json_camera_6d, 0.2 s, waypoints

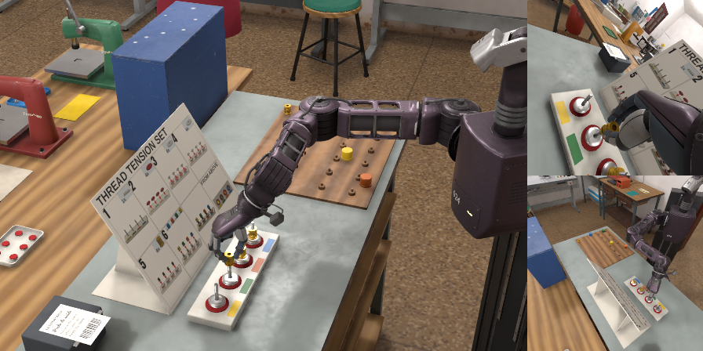R -71 168 1574, 2 83 56, -98 12 -14, 13, tips 13 27 104, 19 52 104, 5 53 105, -8 36 47, -18 35 43. Base. Camera 1127, -2 -82 -57
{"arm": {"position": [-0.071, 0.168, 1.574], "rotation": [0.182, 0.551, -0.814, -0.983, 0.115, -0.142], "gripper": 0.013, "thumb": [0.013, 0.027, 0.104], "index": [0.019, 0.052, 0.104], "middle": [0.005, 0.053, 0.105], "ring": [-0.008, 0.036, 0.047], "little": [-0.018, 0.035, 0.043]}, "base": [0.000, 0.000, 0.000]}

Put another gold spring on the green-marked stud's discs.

{"arm": {"position": [-0.071, 0.168, 1.574], "rotation": [0.182, 0.551, -0.814, -0.983, 0.115, -0.141], "gripper": 0.000, "thumb": [0.014, 0.036, 0.101], "index": [0.019, 0.048, 0.104], "middle": [0.006, 0.046, 0.103], "ring": [-0.008, 0.036, 0.047], "little": [-0.018, 0.034, 0.044]}, "base": [0.000, 0.000, 0.000]}
